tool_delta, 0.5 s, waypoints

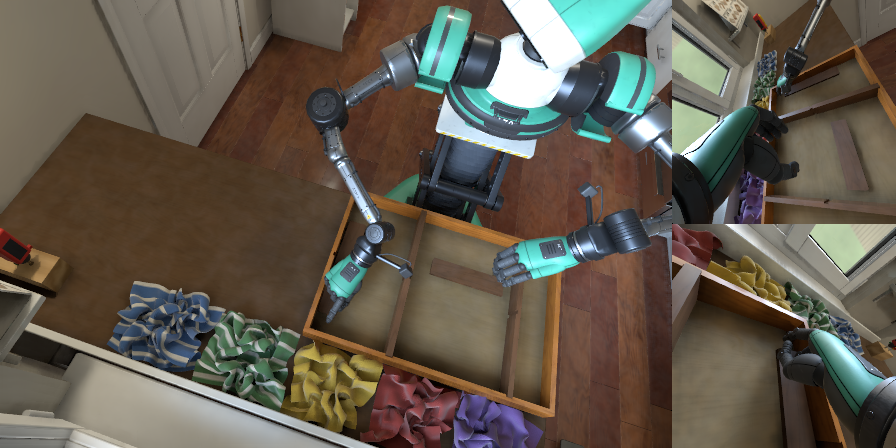R 86 1015 325, -9 99 -10, -67 -13 -73, 0, tips 33 78 95, 29 110 121, 5 40 64, -10 37 59, -22 37 55. L 438 782 331, 0 100 0, 100 0 4, 49, tips 15 -15 124, 21 -79 125, 4 -79 125, -12 -80 122, -28 -82 109. Base. Camera 1764, 6 88 47, 100 -7 0

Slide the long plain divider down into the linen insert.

R500497508t500500500i500500500m500500500r500500500l501500500 L500500500500500500501t500500500i500500500m500499500r500500500l500499500 B500500500
